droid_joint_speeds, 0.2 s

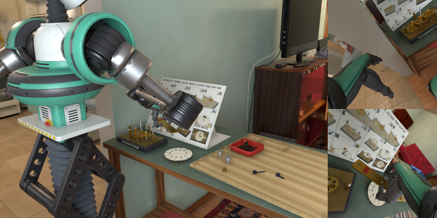R joints 41 28 -77 113 1 -102 93, 406 -59 945, 11 -9 -99, 92 -38 13, 15, tips 17 26 106, 17 67 108, 6 45 63, -10 42 56, -22 42 51. L joints -57 20 37 139 45 -54 -8, 229 381 941, 0 1 -100, -100 0 0, 96, tips 15 12 123, 21 -106 124, 4 -106 125, -13 -107 122, -28 -104 102. Torso joints 396. Base. Camera -470 -890 1390, 69 66 -29, 68 -73 -5

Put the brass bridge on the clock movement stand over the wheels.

[0.15, -0.37, -0.10, -0.17, 0.03, 0.00, -0.21, 1.00, 0.000, 0.000, 0.000, 0.000, 0.000, 0.000, 0.000, 0.000, 0.000, 0.000, 0.000, 0.000, 0.000, 0.000, 0.000, 0.00, 0.00, 0.00, 0.00, 0.00, 0.00, 0.00, 0.00, 0.000, 0.000, 0.000, 0.000, 0.000, 0.000, 0.000, 0.000, 0.000, 0.000, 0.000, 0.000, 0.000, 0.000, 0.000, 0.001, 0.000, 0.000, 0.00]
